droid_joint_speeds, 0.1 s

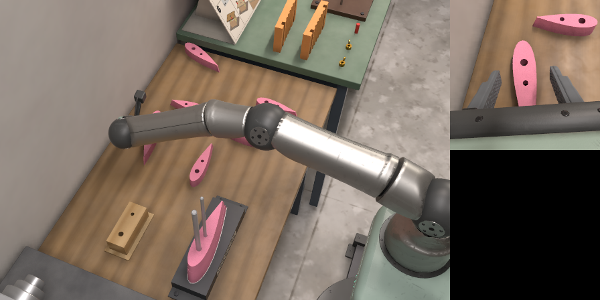R joints 6 77 24 42 -74 71 -73, 788 -128 826, 15 -69 -71, -97 -22 1, 66. Torso joints 507. Base. Camera 221 639 1985, 24 -53 -81, -92 -38 -2

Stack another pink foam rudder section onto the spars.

[-0.04, 0.16, -0.03, -0.17, 0.00, -0.04, -0.02, 0.40, 0.000, 0.000, 0.000, 0.00]
